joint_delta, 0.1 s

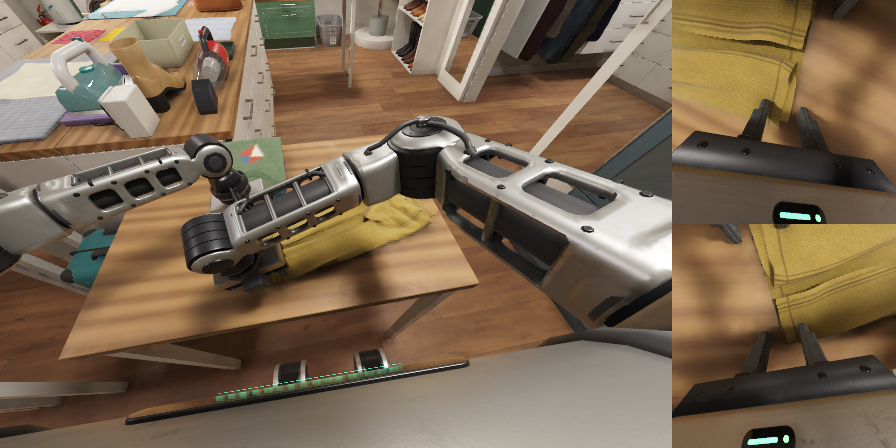R joints 75 -10 -104 93 66 -89 94, 312 100 819, 19 -11 -98, 21 -97 15, 40. L joints 65 38 -82 95 80 -79 -113, 431 124 818, -9 -18 -98, -22 96 -16, 40. Torso joints 404. Base. Head -8 55. Camera 111 -10 1266, 57 -8 -82, -14 -99 0

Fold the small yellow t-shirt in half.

R505505505507504496499500 L502501502503502498501501 B500500500
